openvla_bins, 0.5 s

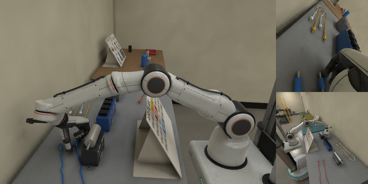R -286 251 1009, 15 92 37, 25 -40 88, 24, tips 24 35 155, 24 98 156, 9 62 105, -14 57 94, -31 56 84. Base. Camera 1509, 3 -91 -41

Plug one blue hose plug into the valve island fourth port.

128 129 128 128 128 128 25 128 132 128 128 123 128 128 128 128 128 128 128 128 128 128 128 128 128
